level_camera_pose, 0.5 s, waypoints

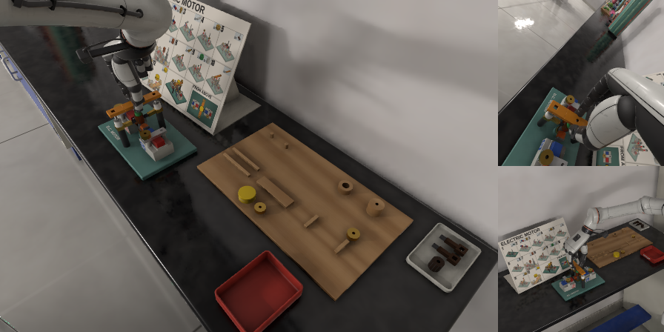R -288 474 674, -2 100 3, -62 -3 78, 8, tips 22 44 176, 22 84 178, 9 64 89, -15 61 80, -31 60 72. Base. Camera 606, -1 73 69, 100 1 0
R428618419498600503438497578008t500500500i500500500m500500500r500500500l500500500 B500500500

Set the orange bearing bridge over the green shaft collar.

R428622419498600503437497578000t501517495i502485495l501499500
